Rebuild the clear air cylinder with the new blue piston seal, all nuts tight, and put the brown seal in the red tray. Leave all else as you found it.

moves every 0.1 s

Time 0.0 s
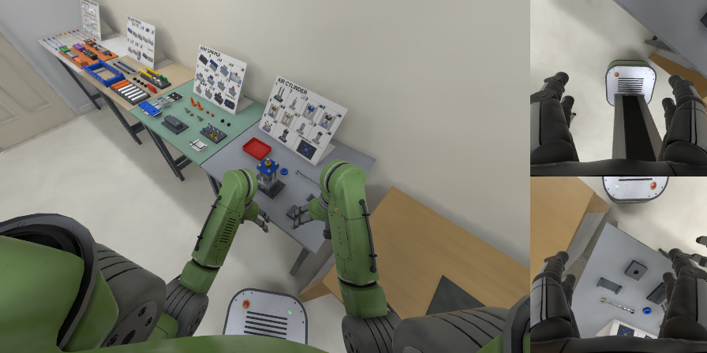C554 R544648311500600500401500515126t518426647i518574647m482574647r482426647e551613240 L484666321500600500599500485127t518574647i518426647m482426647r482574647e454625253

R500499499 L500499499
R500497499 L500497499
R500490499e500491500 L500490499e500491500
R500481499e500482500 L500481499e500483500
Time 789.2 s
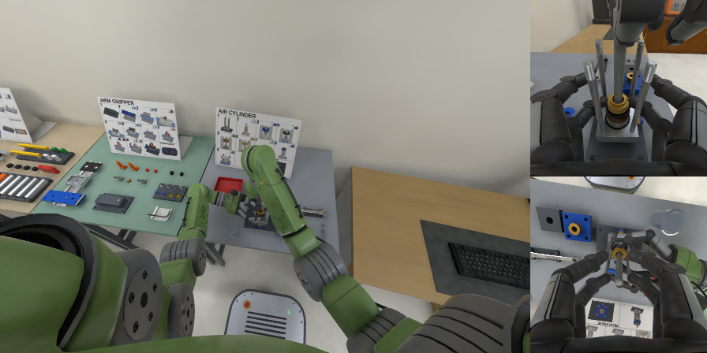C554 R497660336500600500400500497023t519480647i518519647m482520647r482480646e533620271 L497681341595526485485500401075t518545647i518455647m482478647r482522647e449632280

R507500500500462500500
R508500501500452500500
R508499502500450500500
R507499504500450500500
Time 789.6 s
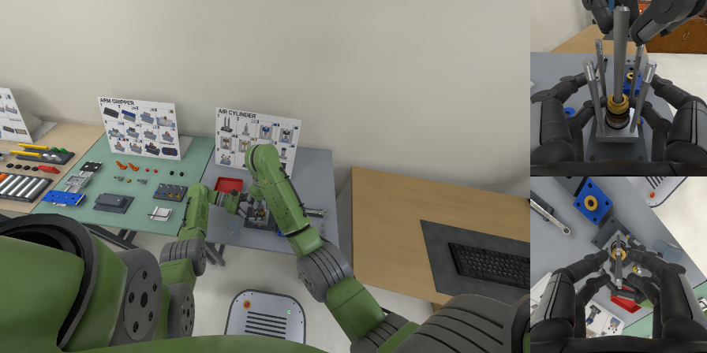C554 R500660336500600499418500442023t519480647i518519647m482520647r482480646e534617270 L497681341595526485485500401075t518545647i518455647m482478647r482522647e449632280

R506499505500450501500
R505500505500450501500
R504500505501450500500
R502499506501451500500
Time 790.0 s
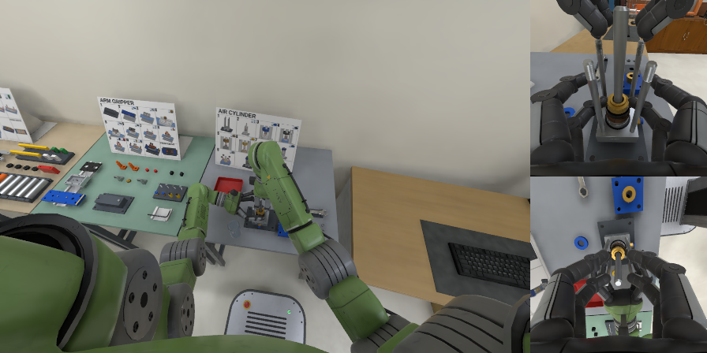C554 R501660339500600499477499403023t519480647i518519647m482520647r482480646e535614271 L497681341595526485485499401075t518545647i518455647m482478647r482522647e449632280

R501498506501451500500
R500499506501450500500e499486505 Le500501501
R498499506500450500500
R497499505500450500500
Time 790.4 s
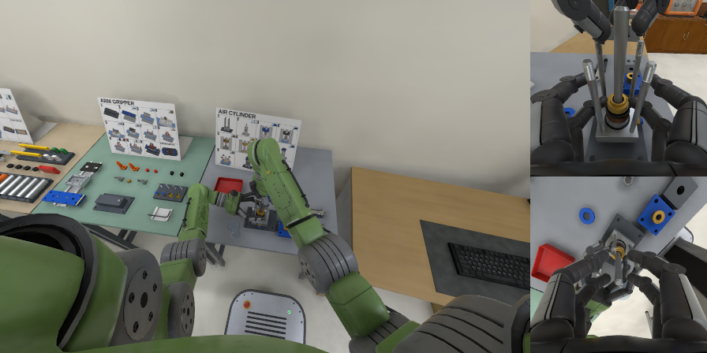C554 R501661343501600499554499416023t519480647i518519647m482520647r482480646e534609273 L497681341595526485485500401075t518545647i518455647m482478647r482522647e449632280

R496499505501450500500
R495499503501450501500
R495499502500454501500
R497499501500470500500
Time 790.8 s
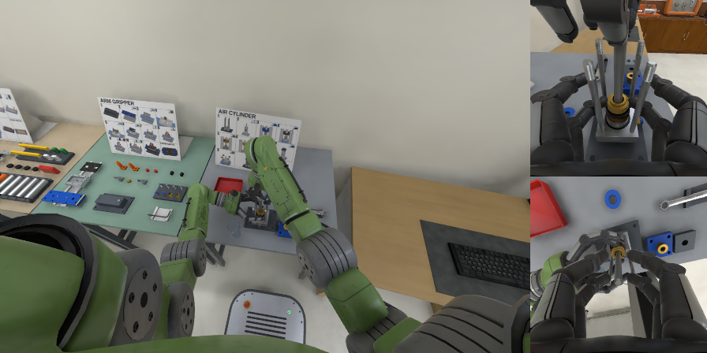C554 R499661344500600500592500462023t519480647i518519647m482520647r482480646e533605275 L497681341595526485485500401075t518545647i518455647m482478647r482522647e449632280

hold
hold
R501499498
Rt500504500i500497500m500497500r500502500
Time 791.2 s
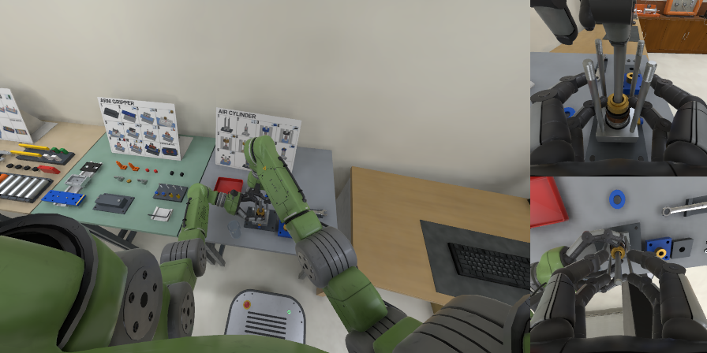C554 R499661344500600500596500471023t519480647i518519647m482520647r482480646e532605275 L497681341595526485485500401075t518545647i518455647m482478647r482522647e449632280

Rt500506500i500495500m500495500r500504500
Rt500506500i500495500m500495500r500504500
Rt500506500i500495500m500495500r500504500
Ri500495500m500495500r500505500
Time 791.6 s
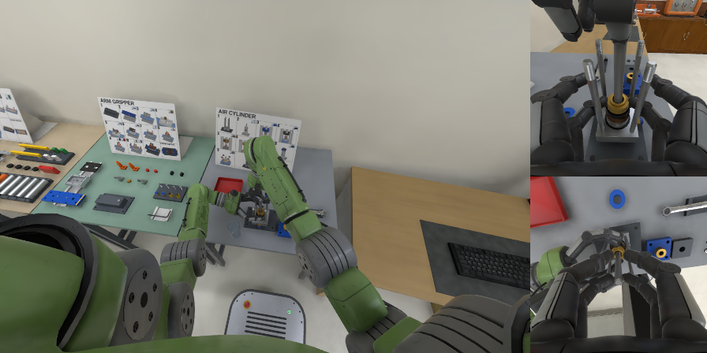C554 R499661344500600500596500471009t519488647i518514647m482514647r482485646e532605275 L497681341595526485485500401075t518545647i518455647m482478647r482522647e449632280

Rm500496500
Rt500503499i500497499m500497499r500502499
Rt500500499i500499500m500498500r500503500
Rm500498500r500504500
Rm500497500
R501499499500503500500r500504499
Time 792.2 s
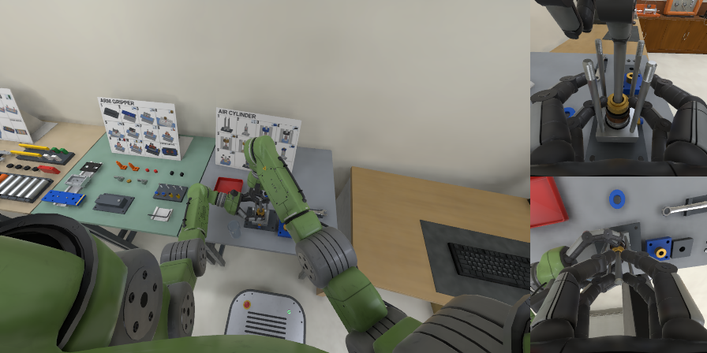C554 R499660344500600500596500471005t519490646i518511647m482513647r482487647e532605275 L497681341595526485485500401075t518545647i518455647m482478647r482522647e449632280

R504499498500520500500m500496499r500504499
R506500496500538500500r500505499
R507500494501548500500m500496498
R507500493501550500500m500495498
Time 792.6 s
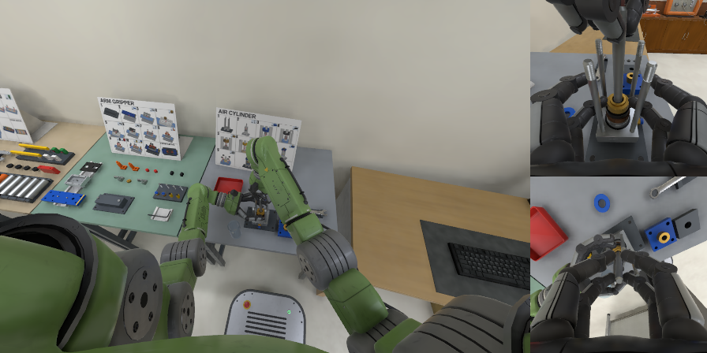C554 R500660344500600500580500440005t519489646i518511647m482512648r482488647e533607274 L497681341595526485485499401075t518545647i518455647m482477647r482521647e449632280

R506500492500550500500
R504500492500549500500r500505498
R502500492500549500500
R501500492500550500500m500496498
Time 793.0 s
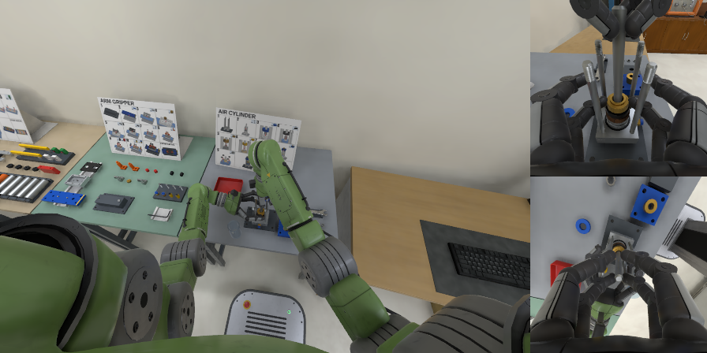C554 R501660341500600501512501401005t519489646i518511647m482510647r482490647e534612272 L497681341595526485485500401075t518545647i518455647m482477647r482521647e449632280

R500500491499550500500
R498499491499550500500
R497499492500550500500m500498499r500502499
R497499493500550500500
